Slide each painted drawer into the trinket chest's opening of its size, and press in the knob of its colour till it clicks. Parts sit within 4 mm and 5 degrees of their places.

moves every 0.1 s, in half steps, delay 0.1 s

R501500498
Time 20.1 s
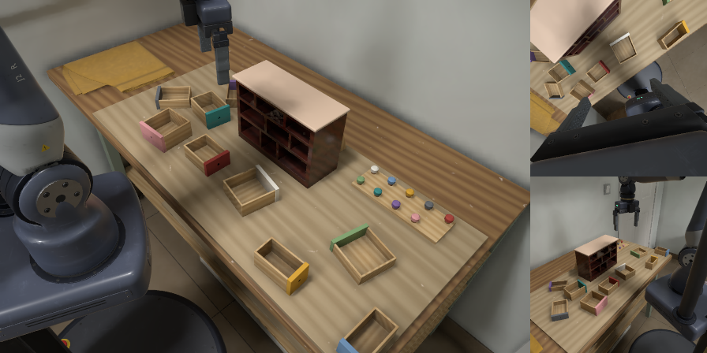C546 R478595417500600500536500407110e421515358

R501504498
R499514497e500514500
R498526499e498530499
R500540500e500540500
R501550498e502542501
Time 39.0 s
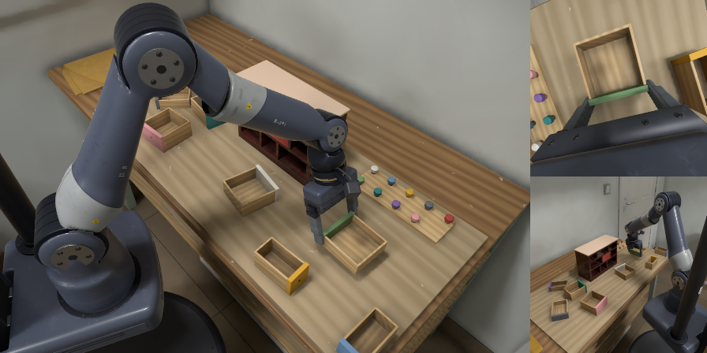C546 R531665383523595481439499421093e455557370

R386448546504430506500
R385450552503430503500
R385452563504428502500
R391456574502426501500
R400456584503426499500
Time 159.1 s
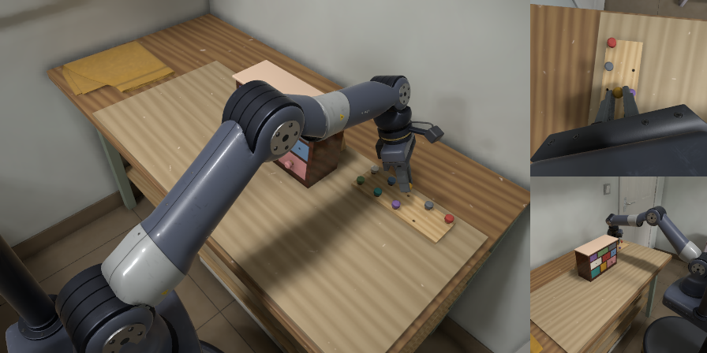C546 R578662403538588472465485407017e494579365

R408468432450448496500
R402474435447444496500
R398480440445440497500
R397484448442438497500
R398488458439436498500
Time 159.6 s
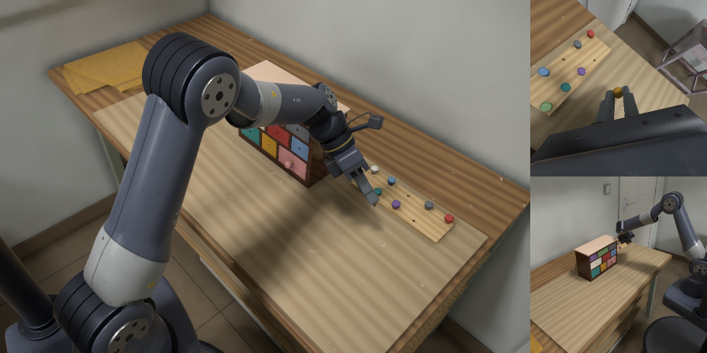C546 R552654386561569460512442419017e472561356

R400494470437434497500
R404500482436432496500
R407504496433432496500
R414506510431434495500
R418508525431432492500
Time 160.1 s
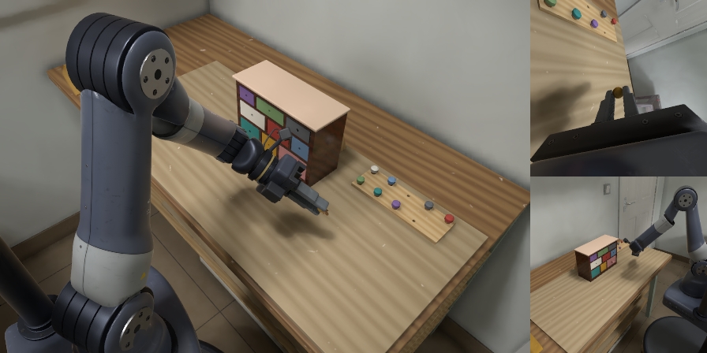C546 R526654381586544473541410485017e457557355

R424510538432432491500
R432512551432434491500
R439514563431434488500
R445516572432434486500
R450520582433434484500
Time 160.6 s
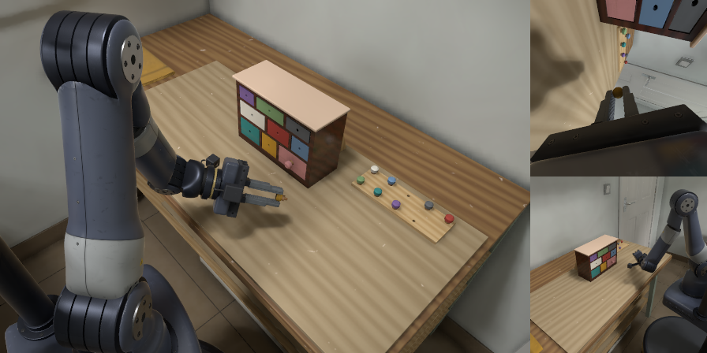C546 R507657394596528510515424564017e447561365

R456524591435434483500
R465528604438432481500
R473530616440432479500
R486528618442436478500
R499524613450442478500
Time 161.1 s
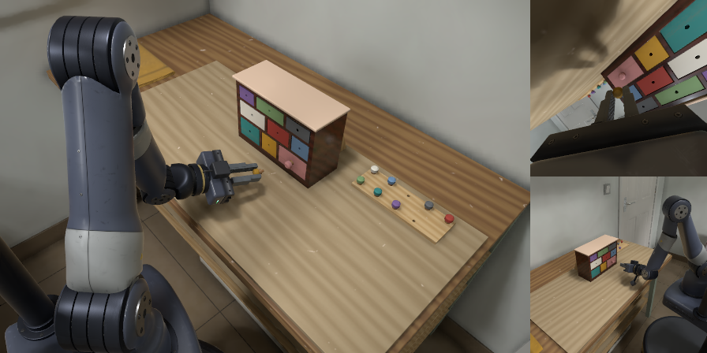C546 R496664422582529550455476586017e448566373

R512516590465456484500
R521508562481476492500
R522502536494490498500
hold
hold
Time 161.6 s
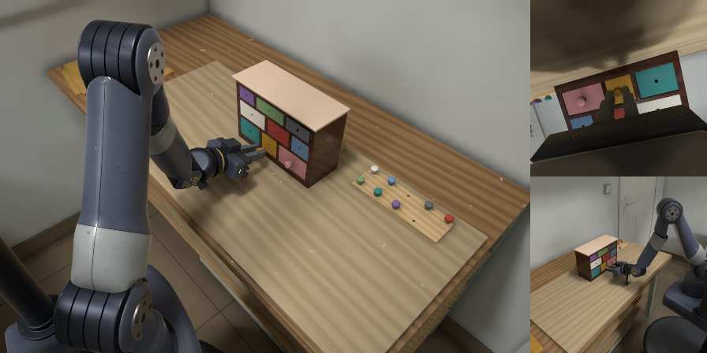C546 R499668441569534564432501573017e453568375

hold
hold
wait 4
R503498499
R503496502500498500500
R505494503500496500500
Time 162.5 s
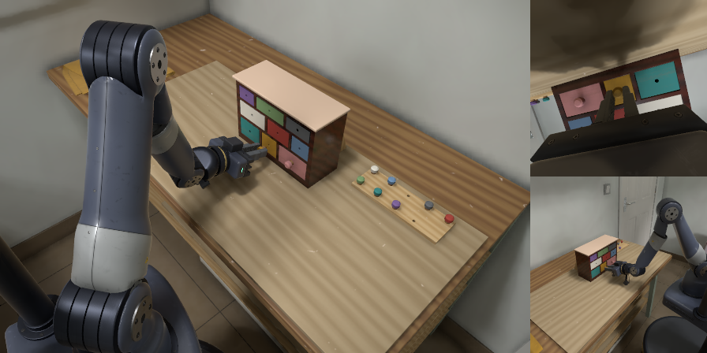C546 R500667441569534564432500573017e454568375

R507496504
R508498506
R510498507
R510498507
R508498506
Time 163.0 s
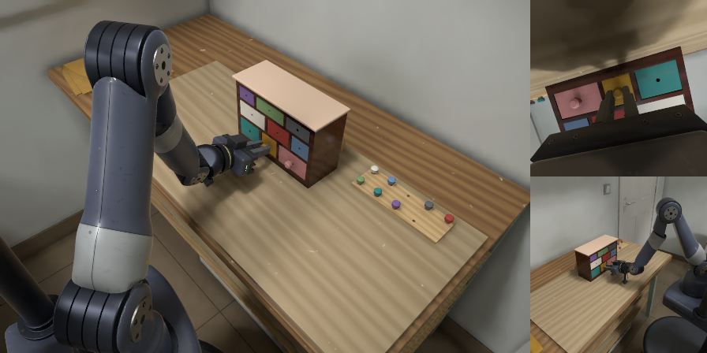C546 R502667443568534565431500572017e455568375

R508500506
R507498507
hold
R501498498
hold
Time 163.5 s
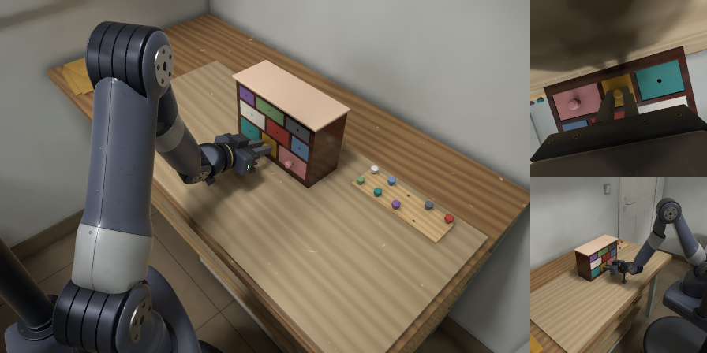C546 R502667443568534565431500572017e456568375

hold
R501498498500500500500
hold
hold
R500498500500500500517
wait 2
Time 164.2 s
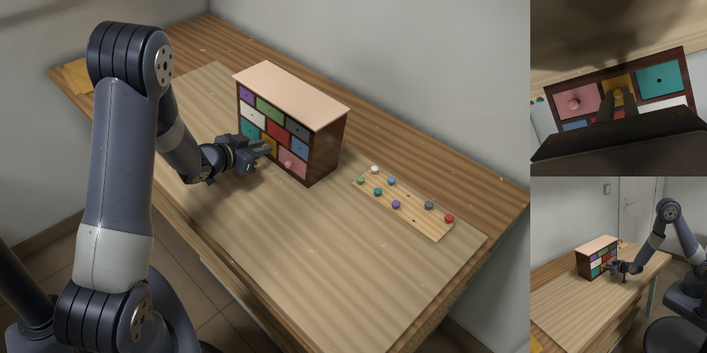C546 R502667443568534565431501572030e456568375

hold
R494496487504504501500
R483492465511512505500
R483478443526526512500
R497454428543542519500
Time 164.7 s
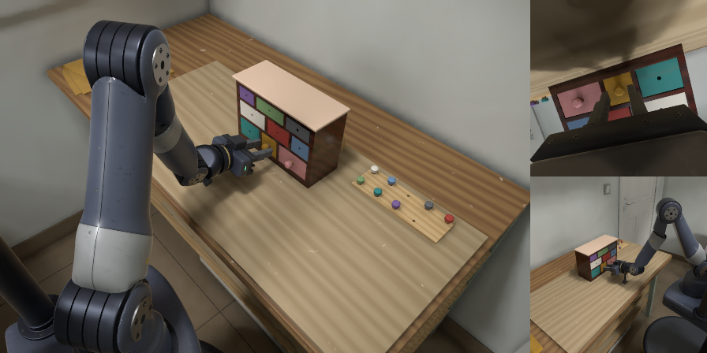C546 R500666439571533562436494576034e452567373

R519438421554554524500
R535430422561560524500
R545428429562562522500
R552430436566562520500
R555434443567562518500
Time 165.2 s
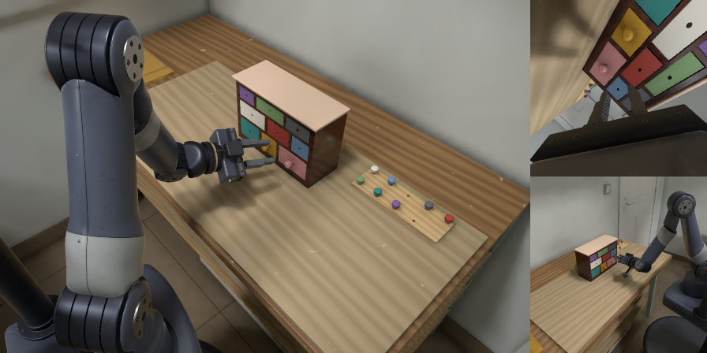C546 R509647418592523531490436577034e449559361

R557440447568562517500
R557446451569562512500
R555452457568562509500
R553454463568562507500
R555456467569562505500
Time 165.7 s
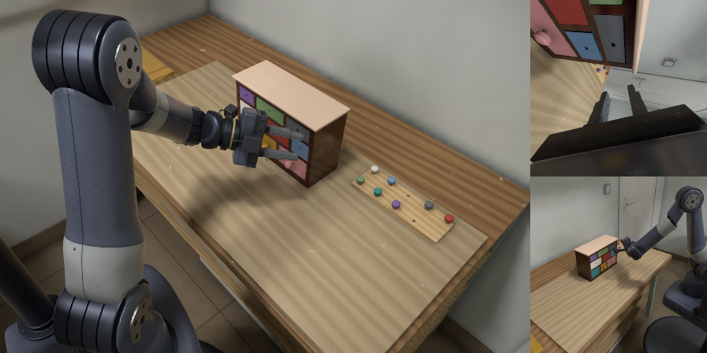C546 R523634407596527495528407523034e453556354

R554462473567562504500
R552468479567562501500
R550474486566564498500
R550482490566566498500
R545490497563566499500
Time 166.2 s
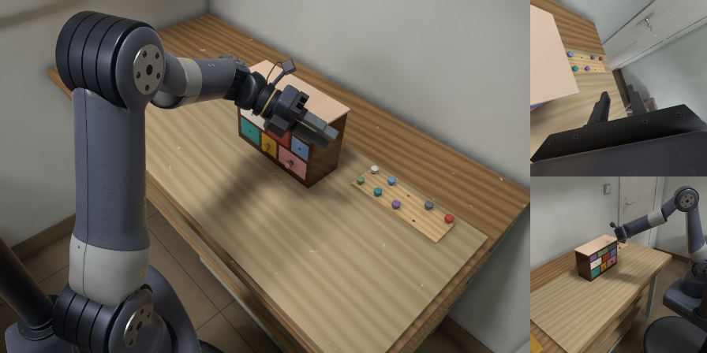C546 R537626401582544463520417447034e461558357

R544498503562568498500
R543506507560568497500
R545514511560570497500
R546522514557570497500
R545530516554572498500
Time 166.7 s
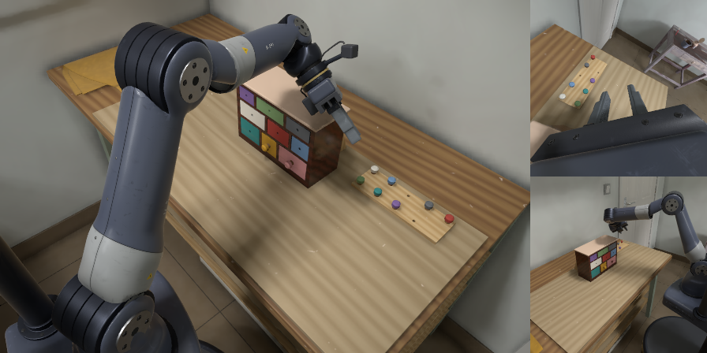C546 R549627404553569450470461413034e475567365

R545542518553574499500
R548558522552574501500
R549576523548568503500
R552596523541558503500
R547604517528542502500
